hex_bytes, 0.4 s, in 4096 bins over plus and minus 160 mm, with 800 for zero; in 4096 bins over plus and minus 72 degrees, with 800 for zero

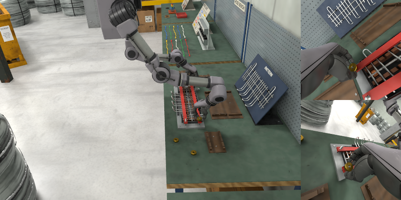R 225 889 1215, 1 100 1, -68 0 73, 29, tips 15 25 124, 22 69 126, 5 68 126, -11 40 66, -27 38 59. L 236 889 1681, -1 100 -1, -100 -1 10, 28, tips 14 -25 125, 22 -70 125, 5 -67 126, -11 -40 66, -27 -38 60. Base. Camera 955, -4 52 85, 100 7 0

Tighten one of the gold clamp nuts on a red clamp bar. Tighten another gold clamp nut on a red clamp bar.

8078018098097FF8E2C5B80281A8018077E58038007DD7F68008008008008008007FC7FB80D8007F98EDC0880C8198017FA84B8038008087F5800800800800800800800800800
